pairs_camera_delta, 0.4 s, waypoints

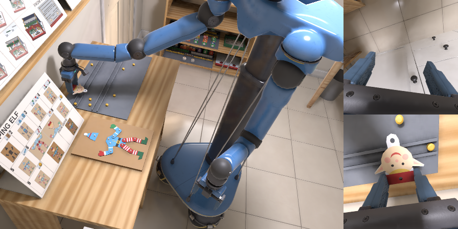R -505 -141 1480, -13 67 73, -18 71 -68, 49. L 142 345 1200, -15 68 72, 77 54 -35, 94. Base. Camera 1120, 13 -66 -74

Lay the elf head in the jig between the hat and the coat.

R: position x=+75 y=+101 z=-83 rotation rx=+0.1 ry=-0.1 rz=+0.1 grip=-11 | L: position x=+0 y=+0 z=+0 | base forward=+0 left=+0 turn_left=+0.0
